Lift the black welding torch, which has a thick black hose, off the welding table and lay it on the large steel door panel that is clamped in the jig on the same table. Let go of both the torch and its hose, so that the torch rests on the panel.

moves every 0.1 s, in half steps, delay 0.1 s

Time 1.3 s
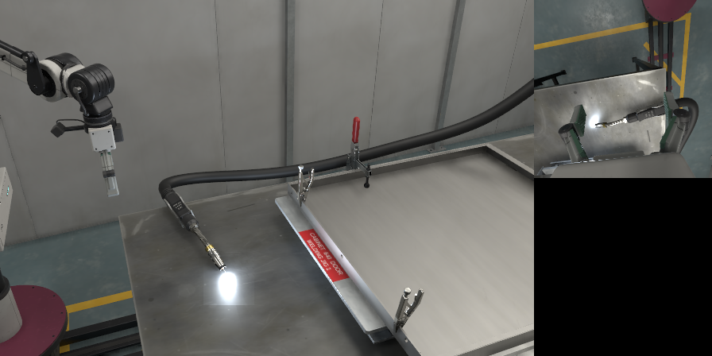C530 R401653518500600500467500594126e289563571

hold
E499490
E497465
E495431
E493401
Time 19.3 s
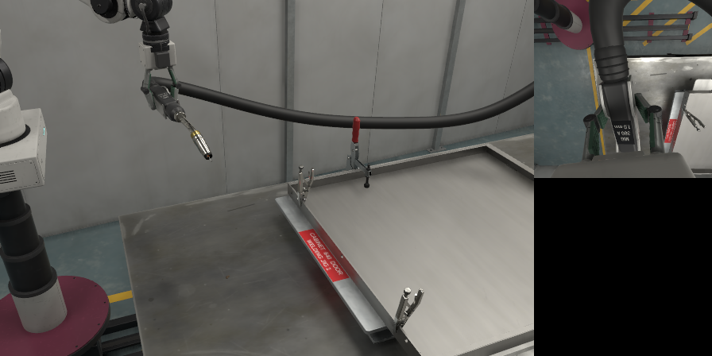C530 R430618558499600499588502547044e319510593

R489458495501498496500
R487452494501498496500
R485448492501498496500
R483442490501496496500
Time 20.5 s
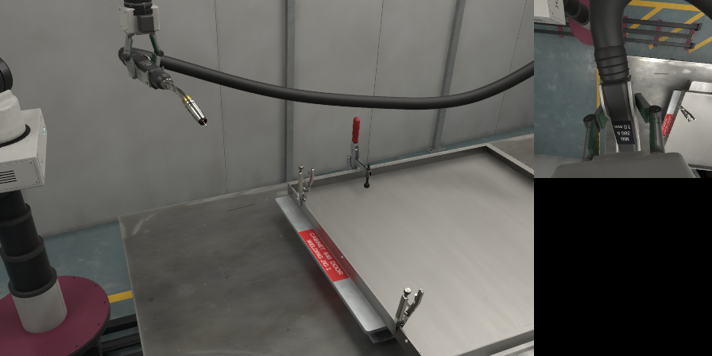C530 R422594550495600499582505557044e309507595

R478420459502488500500
R477420451502488500500
R480422442502488500500
R481424436500488500500
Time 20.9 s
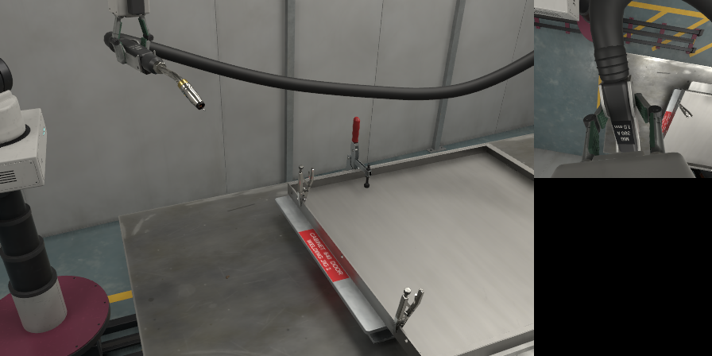C530 R419583543493600499578506562044e306507595

R482428430500486500500
R487434423500484502500
R491440417500484502500
R492446414500484502500
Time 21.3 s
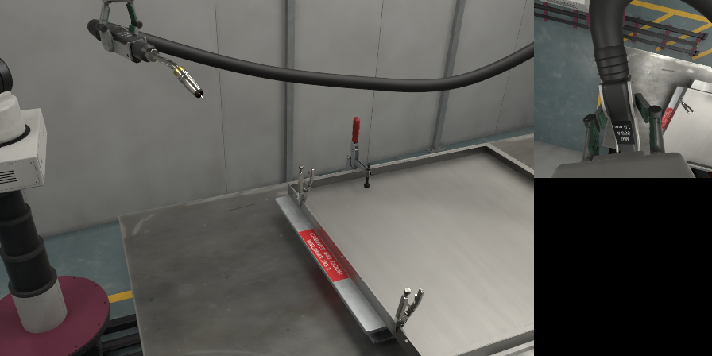C530 R416573531491600498573508568044e308507593

R496454412500484502500
R498460409502484502500
R503466407502484502500
R505472404500482502500
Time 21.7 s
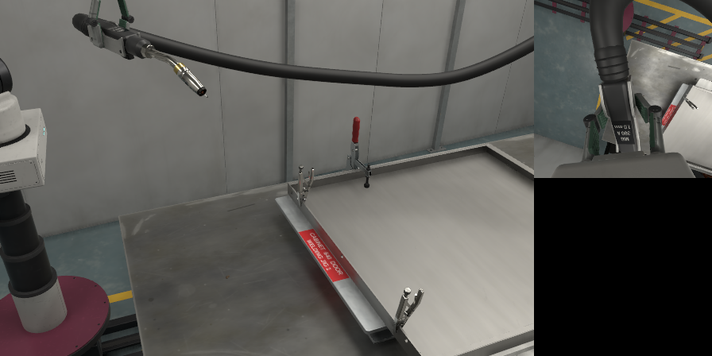C530 R416567516488599498568510572044e314509587

R507478406501482504500
R509484406501482504500
R514490409501482504500
R516494411500482502500
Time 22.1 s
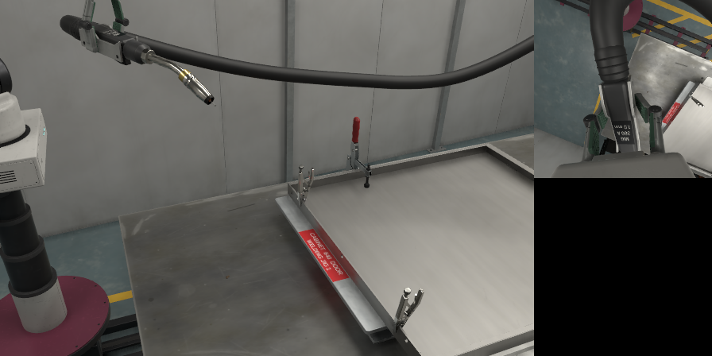C530 R418565498486599497562512578044e324514576

R517496415500482502500
R517500419502484502500
R519502421503484504500
R520504425503484504500
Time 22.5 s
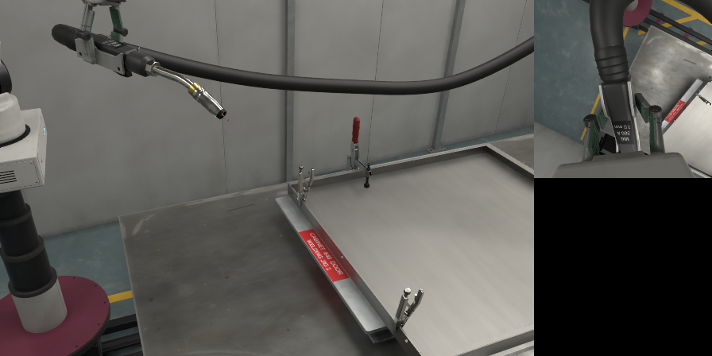C530 R421566485484599496557513581044e330518570

R518504429501484504500
R517504433501484504500
R518504437500484502500
R518506443501484504500
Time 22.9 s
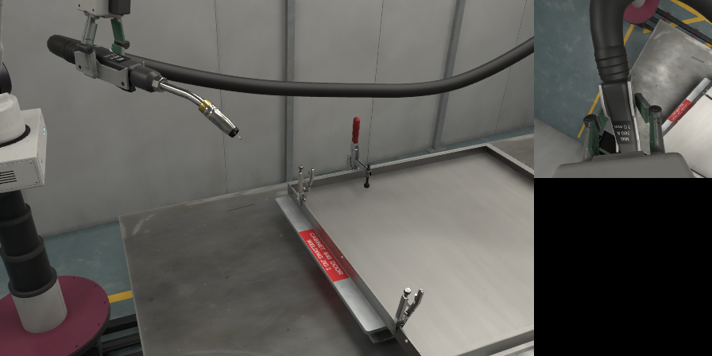C530 R424569473482598495552514584044e338526560

R515506449501484504500
R514504454503484504500
R513504460
R511502464500486502500
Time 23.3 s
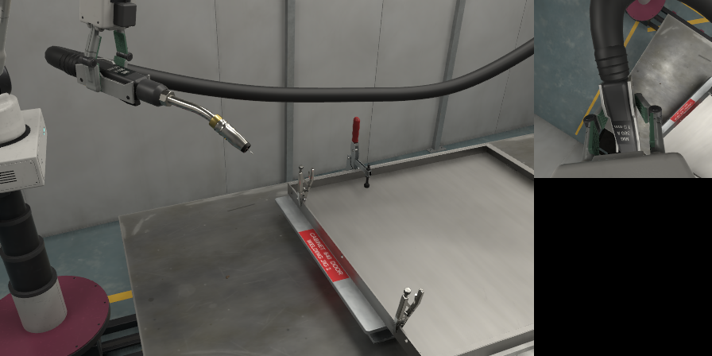C530 R428572463482598494547514587044e346536551

R510502468501488504500
R509500475501488504500
R507498479503488504500
R504496483
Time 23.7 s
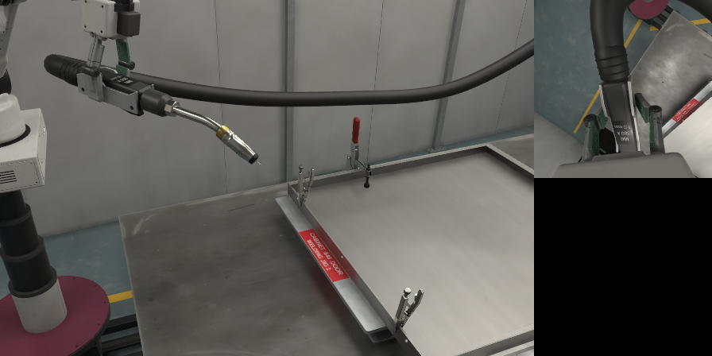C530 R430574458481598493546515588044e349541547

R503492490
R501490494500490502500
hold
hold
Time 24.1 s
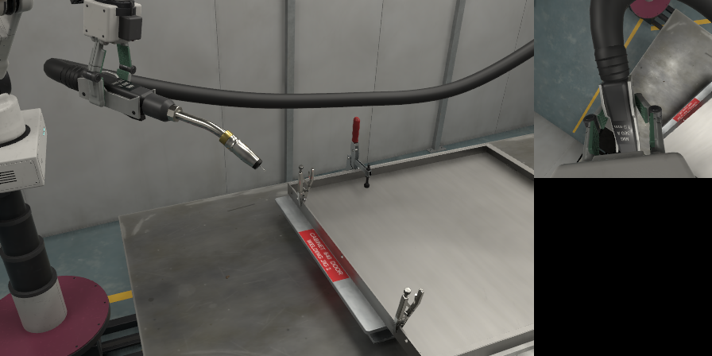C530 R431575456481598493544515588044e352545544

hold
R497488505
hold
hold
hold
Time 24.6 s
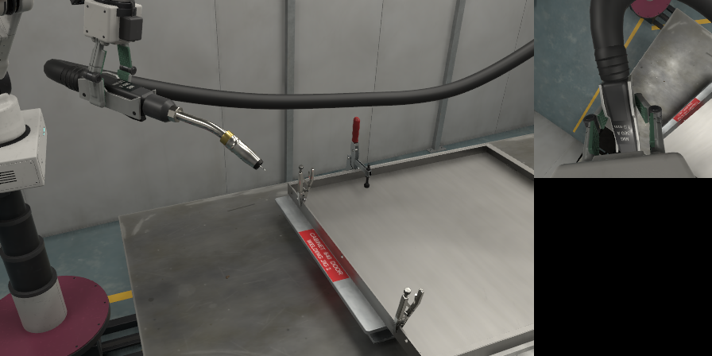C530 R431575456481598493544515588044e352545544

B505500499
B511500498
B518500496
B524500496
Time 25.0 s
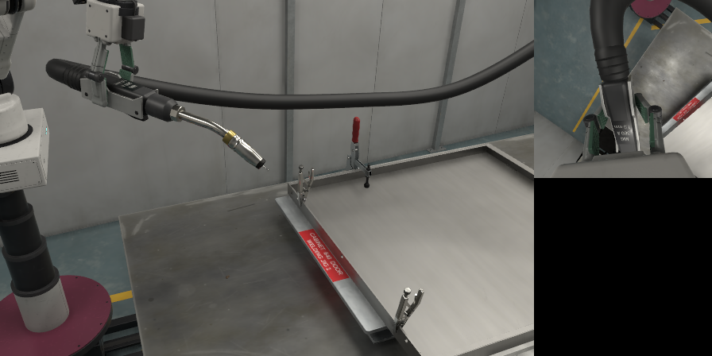C530 R433575456481598493544515588044e353545545

B530500495
B535500493
B540501492
B545501491
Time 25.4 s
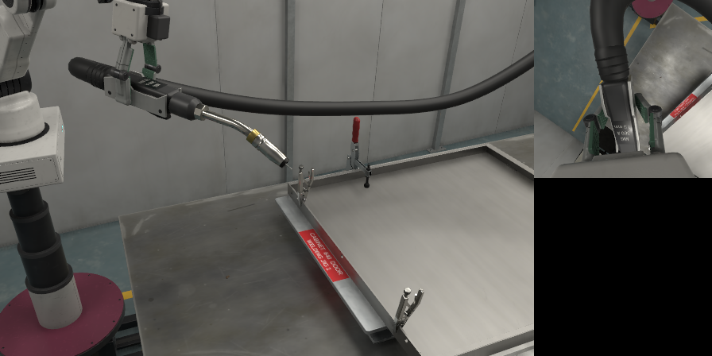C530 R443575458480598493545516588044e364544548

R499488506504492501500 B550501491
B554502490
R501488504 B558503489
R501486504504496499500 B562503488
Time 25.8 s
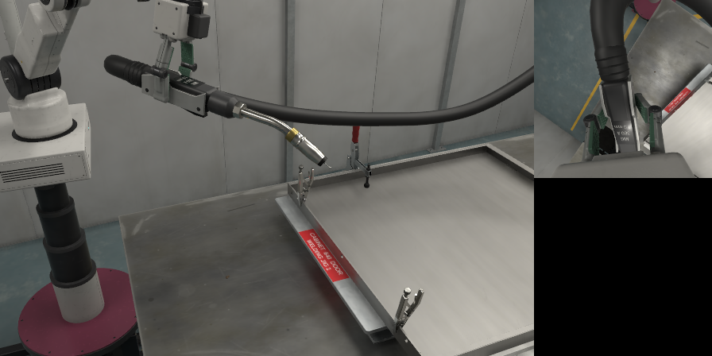C530 R459575461479597493545516588044e382544553

B566504488
R503488504 B568505487
B570505487
B572506486
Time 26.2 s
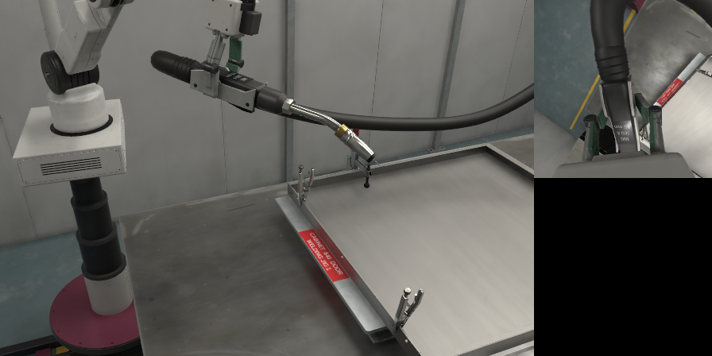C530 R480575466478597493547517587044e406545560

B573507486
B574508486
B574509486
B574510486
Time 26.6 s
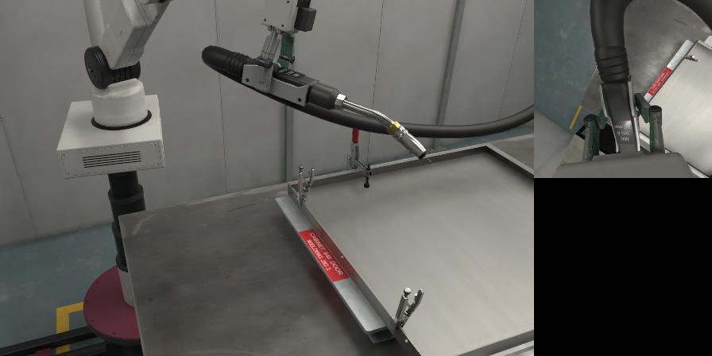C530 R502575470477597493549518585044e433544568

B573510486
B572511486
B570512486
B568512486
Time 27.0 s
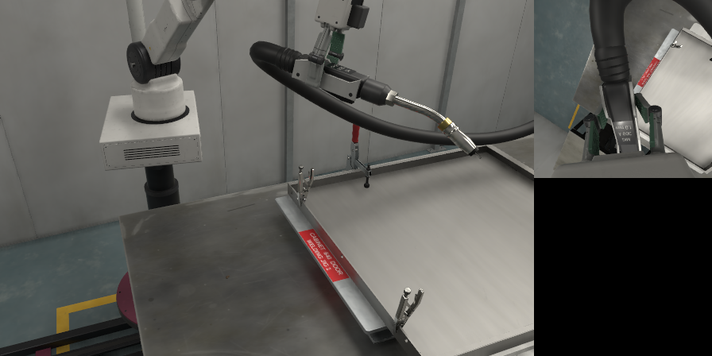C530 R525575476476597494552518584044e460544577

B565511487
B562512488
B559512489
B555512489
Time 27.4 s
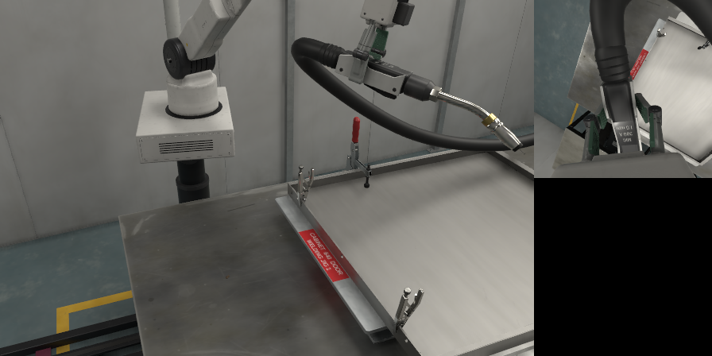C530 R545575480476597494555518582044e484544584

B551512490
R500486504507506495490 B546510491
R500490504505506496490 B542509492
R503490503505506496490 B536509492
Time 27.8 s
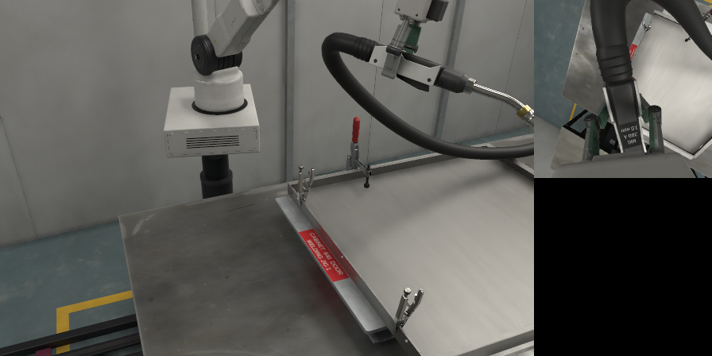C530 R560575484476597496557518580043e504544590

R503486507504506494490 B531508493
B526507495
B521506496
B515504497
